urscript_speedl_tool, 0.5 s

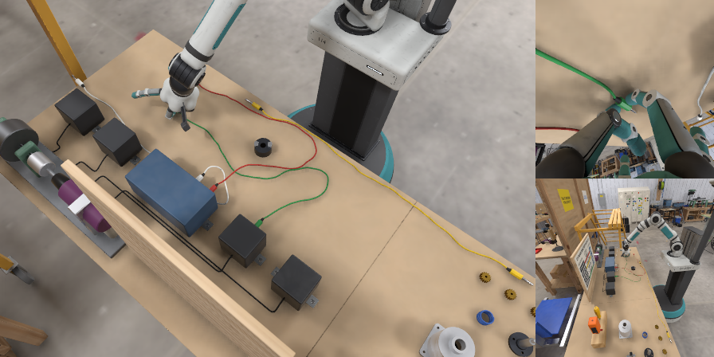R -259 991 773, -30 92 27, -69 -40 61, 158, tips 0 28 97, 15 -4 146, 69 95 129, -69 95 130, -15 -4 146. Base. Camera 1008, 1 88 48, 100 -1 0

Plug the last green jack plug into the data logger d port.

speedl(in_tool([0.001, 0.000, 0.001, 0.00, 0.00, 0.00]), a=5)
rq_move(1)
set_thumb([0.000, 0.000, 0.002])
set_index([-0.023, 0.007, -0.012])
set_middle([0.000, 0.000, 0.000])
set_ring([0.000, 0.000, 0.000])
set_little([0.021, 0.008, -0.013])
set_base([0.000, 0.000, 0.000])
